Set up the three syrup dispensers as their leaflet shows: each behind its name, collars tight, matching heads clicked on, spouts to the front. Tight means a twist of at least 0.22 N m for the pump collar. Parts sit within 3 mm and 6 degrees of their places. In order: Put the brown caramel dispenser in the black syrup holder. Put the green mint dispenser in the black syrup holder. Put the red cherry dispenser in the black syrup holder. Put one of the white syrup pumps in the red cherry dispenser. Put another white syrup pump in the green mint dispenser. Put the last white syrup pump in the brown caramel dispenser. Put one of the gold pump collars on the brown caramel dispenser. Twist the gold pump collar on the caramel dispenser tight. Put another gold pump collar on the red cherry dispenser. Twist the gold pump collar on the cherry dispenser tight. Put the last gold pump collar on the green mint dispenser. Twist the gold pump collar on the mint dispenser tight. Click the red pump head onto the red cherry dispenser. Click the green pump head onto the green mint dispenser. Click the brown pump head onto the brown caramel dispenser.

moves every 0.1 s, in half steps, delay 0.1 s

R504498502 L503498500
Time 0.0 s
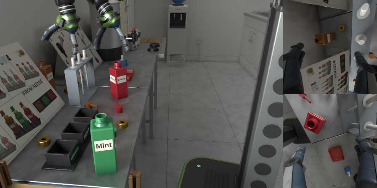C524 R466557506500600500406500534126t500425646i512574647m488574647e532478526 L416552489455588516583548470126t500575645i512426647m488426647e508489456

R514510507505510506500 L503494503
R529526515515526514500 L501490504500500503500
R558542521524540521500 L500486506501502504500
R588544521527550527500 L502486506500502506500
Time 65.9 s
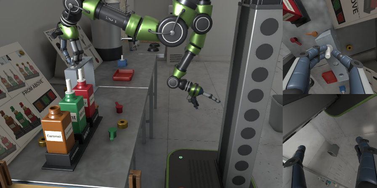C524 R592653558566574508437550559126t500425646i512574647m488574647e575540563 L430563477500600500418500557011t500513645i512486646m488485646e527532458

Lt500495500i500504500m500505500
Lt500501500i500502500m500500501
Lt500497498i500502499m500502499
Lt500493497i500504498m500505498
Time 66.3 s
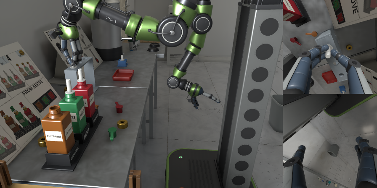C524 R592653558566574508437550559126t500425646i512574647m488574647e575540563 L430563477500600500418500557005t500510646i512489647m488488647e527532458

L502494499t500491496i500506498m500506497
L502466499
L502430499t500492497i500506498m500506498
L503392500m500506498
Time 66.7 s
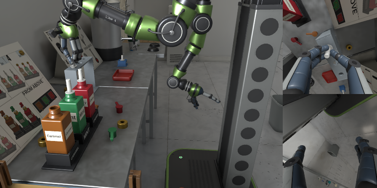C524 R592653558566574508437550559126t500425646i512574647m488574647e575540563 L430561477500600500418500557001t500508645i512489647m488489646e526532458

L501364502
L501348502
L502342499
L504342489502498499500
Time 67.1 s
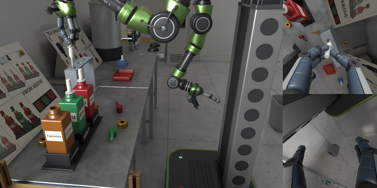C524 R592653558566574508437550559126t500425646i512574647m488574647e575540563 L430539477500600500418500557001t500507645i512489647m488489646e520528459

L506350473502496499500
L513374436499490498500
L518402399499486498500
L521432367499480498500
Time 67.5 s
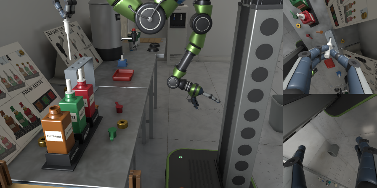C524 R592653558566574508437550559126t500425646i512574647m488574647e575540563 L431516471500600500416500555001t500507645i512489647m488489646e508521458

L522452353499478498500
L524468346500476497500
L524476343497474497500
L524484343497472497500
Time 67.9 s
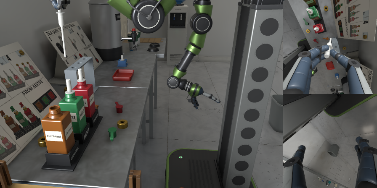C524 R592653558566574508437550559126t500425646i512574647m488574647e575540563 L433509451500600500411500545001t500507645i512489647m488489646e505518448

L524490343497472497500
L526498344497472497500
L524504343499472498500
L526512344499472498500
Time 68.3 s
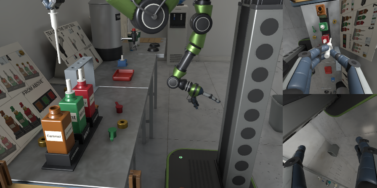C524 R592653558566574508437550559126t500425646i512574647m488574647e575540563 L437507421502600499404502529001t500507645i512489647m488489646e506517435

L524520346499474498500
L524532351497478497500
L523542363499480498500
L520554392499484498500
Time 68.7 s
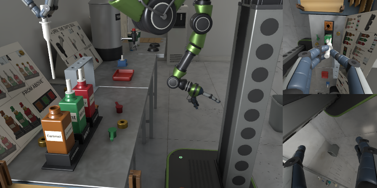C524 R592653558566574508437550559126t500425646i512574647m488574647e575540563 L441511396504600500401504515001t500507645i512489647m488489646e509516424

L515558423497488500500
L510544460
L505524482
L503506497
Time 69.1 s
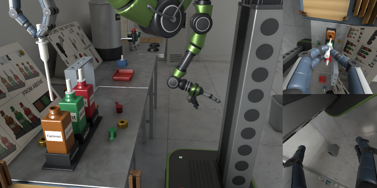C524 R592653558566574508437550559126t500425646i512574647m488574647e575540563 L443519384505600500400505509001t500507645i512489647m488489646e513517419

hold
hold
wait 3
L504498505
hold
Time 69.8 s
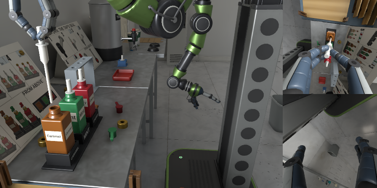C524 R592653558566574508437550559126t500425646i512574647m488574647e575540563 L443520383504600499400504509001t500507645i512489647m488489646e514517420

hold
L503496503
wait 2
L505500503
L508502501
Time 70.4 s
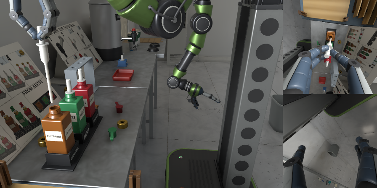C524 R592653558566574508437550559126t500425646i512574647m488574647e575540563 L443520383504600499400504509001t500507645i512489647m488489646e514518420

L508508501
L507514502
L504520502
L503526503
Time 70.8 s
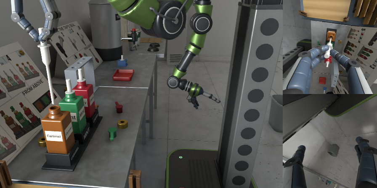C524 R592653558566574508437550559126t500425646i512574647m488574647e575540563 L444522383504600499400504509001t500507645i512489647m488489646e515518420

L500538503
L498556504500500497500
L497576505499500496500
L495590507
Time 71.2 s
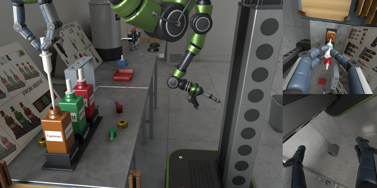C524 R592653558566574508437550559126t500425646i512574647m488574647e575540563 L443528383505600499400505508001t500507645i512489647m488489646e517521422

L497596505497500497500
L498592504
L503576503
L504560502
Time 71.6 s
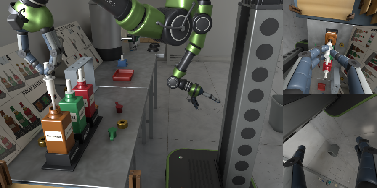C524 R592653558566574508437550559126t500425646i512574647m488574647e575540563 L442541384507600498401507509001t500507645i512489647m488489646e521524425

L504550502
L501546502
L501544502
L501542502
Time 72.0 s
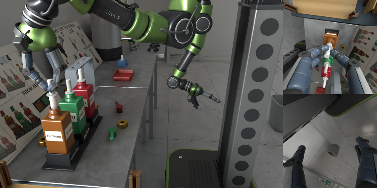C524 R592653558566574508437550559126t500425646i512574647m488574647e575540563 L442553384507600498401507508001t500507645i512489647m488489646e524526427

L501536502
L503528503t500494497i500505498m500505498
L503520503
L504514502
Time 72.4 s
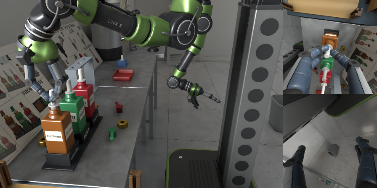C524 R592653558566574508437550559126t500425646i512574647m488574647e575540563 L442560384507600498401507508001t500507645i512489647m488489646e525528428

Lt500496498i500504498m500504498
hold
Lt500495498i500505498m500505498
Lt500494497
Lt500493497i500506498m500506498
hold
Lt500496499i500503499m500503499
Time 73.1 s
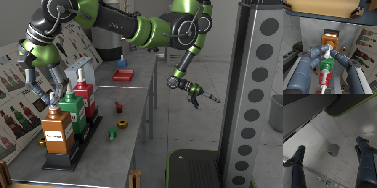C524 R592653558566574508437550559126t500425646i512574647m488574647e575540563 L442561384507600498401507508001t500507644i512489646m488489646e526528429

Lt500509500i500493500m500493500
Lt500520502i500485501m500481501
Lt500525501i500479501m500483501
L501498502t500520500i500482500m500483500
hold
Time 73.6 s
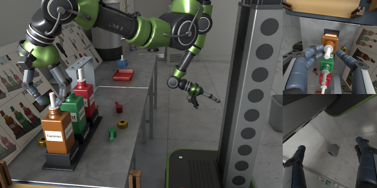C524 R592653558566574508437550559126t500425646i512574647m488574647e575540563 L442562384507600498401507508038t500528646i512473647m488474647e526528429

Lt500504500
hold
L501478502
L501444502
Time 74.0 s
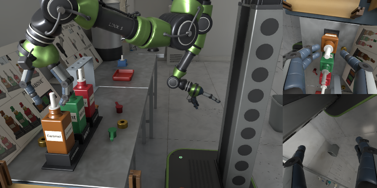C524 R592653558566574508437550559126t500425646i512574647m488574647e575540563 L442562384507600498401507508052t500535646i512466646m488466646e526528429

L485420516501516502500
L457416545503542503500
L430446569501572504500
L417494584502594506500
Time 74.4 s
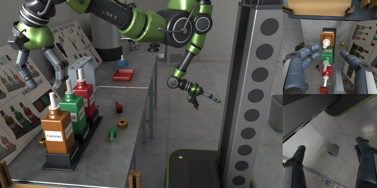C524 R592653558566574508437550559126t500425646i512574647m488574647e575540563 L439550387506600498402506521052t500535646i512466646m488466646e522526427

L420544578505606506500
L432584568508612506500
L451604551508602506500
L470608532507584505500
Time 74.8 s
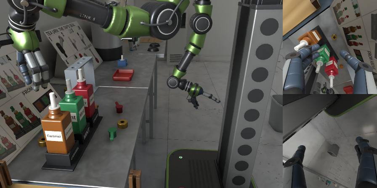C524 R592653558566574508437550559126t500425646i512574647m488574647e575540563 L427555398503600497425504566052t500535646i512466646m488466646e513520427

L486586518505556503500
L495552510503532503500
hold
L503504503
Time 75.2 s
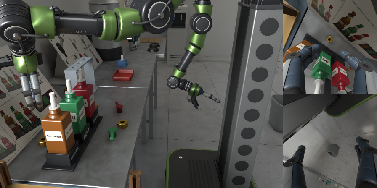C524 R592653558566574508437550559126t500425646i512574647m488574647e575540563 L422571402500600500456500590052t500535646i512466646m488466646e508515425

hold
hold
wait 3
L502498499
hold
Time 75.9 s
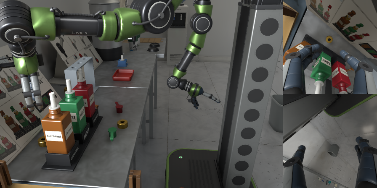C524 R592653558566574508437550559126t500425646i512574647m488574647e575540563 L422572403500600500458500591052t500535646i512466646m488466646e508515425

hold
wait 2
R501504502e500504500 L503502503
R501516502e500516500 L503514503e497514500
R501534502e497534500 L503532503e497532500
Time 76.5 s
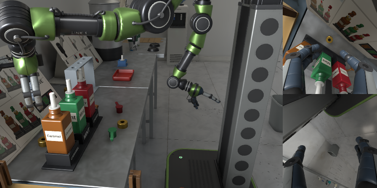C524 R592653558566574508437550559126t500425646i512574647m488574647e575540563 L422572402500600500458500591052t500535646i512466646m488466646e507515425

R501552502e483546499 L501550502e497544500
R500566500e456552501 L501562502e497552500
R500566500e463554500 L501562502e497554500
R500562500e477554501 L501558502e499554498
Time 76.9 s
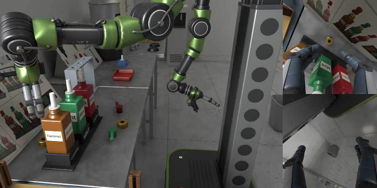C524 R592660558566574508437550559126t500425646i512574647m488574647e573546563 L422579402500600500458500591052t500535646i512466646m488466646e507521425

R503556500e497556500 L503554500e499554498
R503550500e516556500 L504548502e499554498
R503538500e544554499 L504536502e499552498
R501522502e540536500
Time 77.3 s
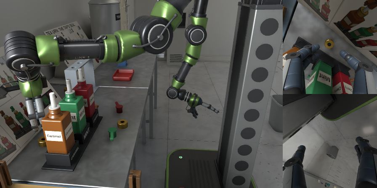C524 R592670558566574508437550559126t500425646i512574647m488574647e570555563 L422589402500600500458500591052t500535646i512466646m488466646e507530425

L501506502
hold
hold
L501524502
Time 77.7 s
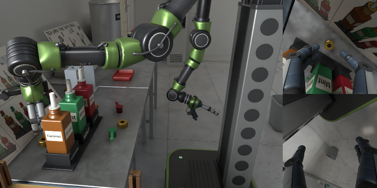C524 R592673558566574508437550559126t500425646i512574647m488574647e576560563 L422591402500600500458500591052t500535646i512466646m488466646e508535425

L503546503500498500500
L503558503
L503556503
L503544500500500500500
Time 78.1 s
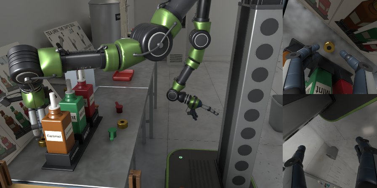C524 R592673558566574508437550559126t500425646i512574647m488574647e576560563 L422597403500600500457500590052t500535646i512466646m488466646e507535425

L504534502
L503520500
hold
L501502502
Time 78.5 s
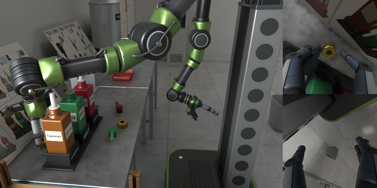C524 R592673558566574508437550559126t500425646i512574647m488574647e576560563 L423604403500600500457500590052t500535646i512466646m488466646e506534424

hold
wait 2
Lt500495500i500505500m500505500
hold
Lt500495500
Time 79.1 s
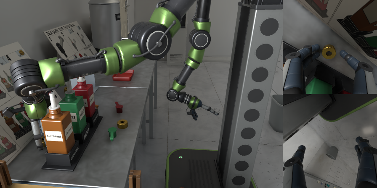C524 R592673558566574508437550559126t500425646i512574647m488574647e576560563 L422604403500600500457500590050t500534646i512466646m488467646e506534424

Lt500495500i500505500m500505500
Lt500495500i500505500m500505500
Lt500494500i500505500m500505500
Lt500494500i500505500m500505500
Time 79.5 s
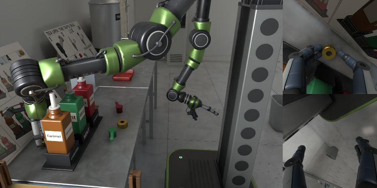C524 R592673558566574508437550559126t500425646i512574647m488574647e576560563 L422604403500600500457500590038t500527646i512473646m488473646e506534424

Lt500495500i500504500m500505500
Lt500499500i500504500m500500501
Lt500498499i500501500m500501500
Lt500493498i500503499m500505499
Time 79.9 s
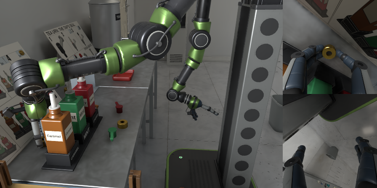C524 R592673558566574508437550559126t500425646i512574647m488574647e576560563 L422604403500600500457500590030t500523646i512477647m488476647e506534424

Lt500488496i500507498m500509497
Lt500490497m500508498
hold
Lm500508498
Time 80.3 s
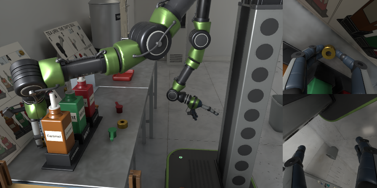C524 R592673558566574508437550559126t500425646i512574647m488574647e575560563 L422604403500600500457500590028t500521645i512477646m488476647e506534424

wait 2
R501498502 L501496502
R501490502e500490500 L501488502e497490500
R503478500e497478500 L501476502e497478500
R503466500e494464500 L503462500e497462500
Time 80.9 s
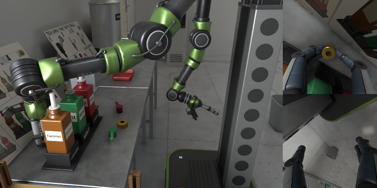C524 R592672558566574508437550559126t500425646i512574647m488574647e576560563 L422604403500600500457500590028t500521645i512477646m488476647e506533424

R503452500e503454500 L504450502e500452500
R501440502e516448500 L504438502e500448500
R501432502e527444500 L503430503e501446502
R503436500e518444500 L501432502e498444501
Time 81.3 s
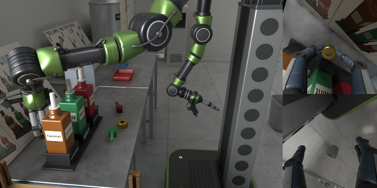C524 R592665558566574508437550559126t500425646i512574647m488574647e577553563 L422597403500600500457500590028t500521645i512477646m488476647e507527424

R500440500e506444500 L503438503e497444500
R501444502e497444500 L501442502e497442500
R501444502e497444500 L501442502e497442500
R501444502e500444500 L501442502e497442500
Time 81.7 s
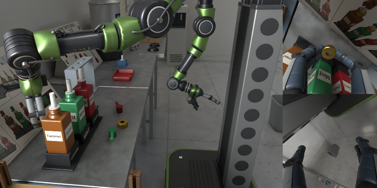C524 R592654558566574508437550559126t500425646i512574647m488574647e580544563 L422585403500600500457500590028t500521645i512477646m488476647e507518425

R503446500e496444501 L504444502e497442500
R503446500e496444501 L504444502e497442500
R501444502e497444500 L504442502e497442500
R501444502e500444500 L501440502e497442500
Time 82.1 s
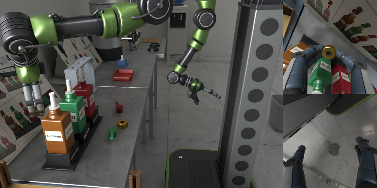C524 R592645558566574508437550559126t500425646i512574647m488574647e580535563 L423576403500600500457500590028t500521645i512477646m488476647e507509425

R501444502e500446500 L501440502e497442500
R501446502e497446500 L501442502e497444500
R500446500e496446501 L501444502e497444500
R500446500e497446500 L503446500e497444500
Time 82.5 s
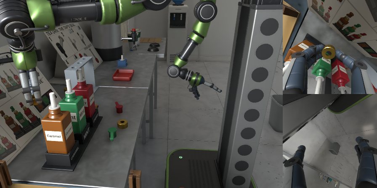C524 R592636558566574508437550559126t500425646i512574647m488574647e580526563 L422567403500600500457500590028t500521645i512477646m488476647e507500425

R501448502e496446501 L504446502e497444500
R501446502e497446500 L504444502e497444500
R503446500e497446500 L503444503e497444500
R503450500e487446501 L501448502e497442500
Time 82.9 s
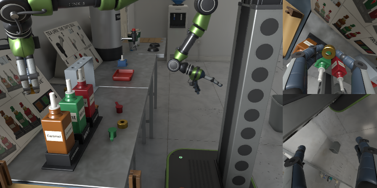C524 R592628558566574508437550559126t500425646i512574647m488574647e580517563 L422560402500600500457500590028t500521645i512477646m488476647e507491425

R503460500e466448501 L501458502e496442498
R501474502e469462501 L501472502e496458498
Re479478500
L501492502
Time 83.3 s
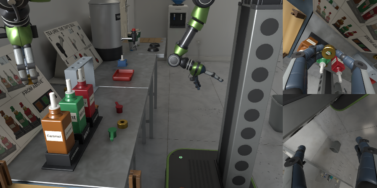C524 R592621558566574508437550559126t500425646i512574647m488574647e576508563 L422552403500600500457500590028t500521645i512477646m488476647e506482424

hold
L504494502
hold
Lt500493498i500508498m500509497
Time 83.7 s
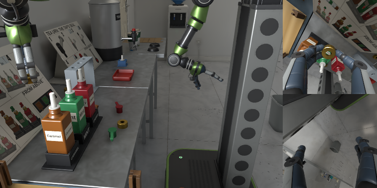C524 R592621558566574508437550559126t500425646i512574647m488574647e575507563 L422552403500600500457500590028t500521645i512477646m488476647e506481424

L503496500500498500500
L512484492499482498500
L524466482499460498500
L540460467497432500500
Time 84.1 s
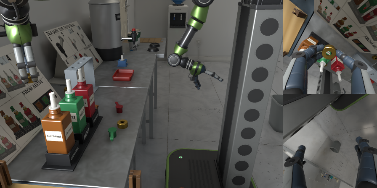C524 R592621558566574508437550559126t500425646i512574647m488574647e575507563 L423551402501600500453500588027t500522645i512478646m488477646e507482425

L552462457497412500500
L561474451496398498500t500490497i500508497
L561482451497392497500t500489497i500509497m500510497
L561494449497392497500t500488496i500510497m500511497
